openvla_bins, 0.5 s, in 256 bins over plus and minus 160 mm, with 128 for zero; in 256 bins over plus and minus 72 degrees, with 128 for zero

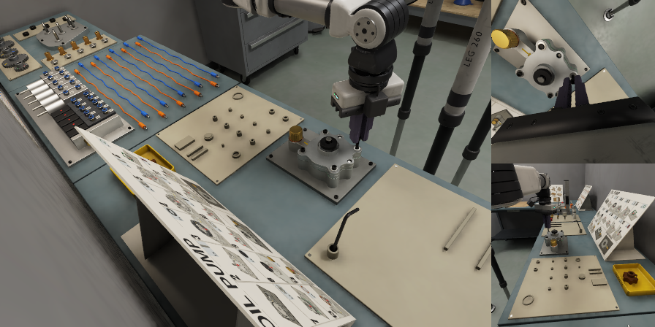R 227 -57 636, 12 69 71, 97 -24 6, 8. Base. Camera 527, -13 -69 -71

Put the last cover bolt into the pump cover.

129 131 131 128 128 128 13 128 128 128
